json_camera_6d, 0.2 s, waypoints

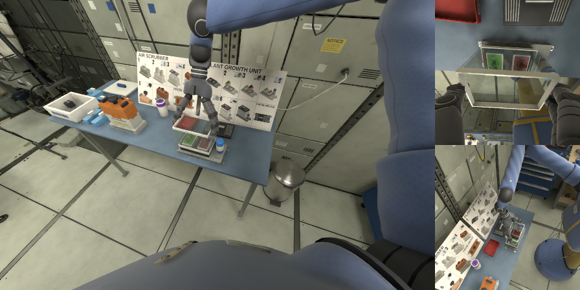R -93 -87 607, -14 89 44, 94 25 -21, 152, tips 0 -89 177, 15 90 178, -15 86 179. Camera 575, 0 -64 -77
{"arm": {"position": [-0.093, -0.087, 0.607], "rotation": [0.303, -0.389, 0.870, 0.943, 0.254, -0.215], "gripper": 0.152, "thumb": [0.000, -0.089, 0.177], "index": [0.015, 0.090, 0.178], "middle": [-0.015, 0.086, 0.179]}}

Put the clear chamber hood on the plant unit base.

{"arm": {"position": [-0.093, -0.081, 0.615], "rotation": [0.299, -0.388, 0.872, 0.944, 0.253, -0.211], "gripper": 0.140, "thumb": [0.000, -0.071, 0.183], "index": [0.015, 0.075, 0.183], "middle": [-0.015, 0.069, 0.184]}}
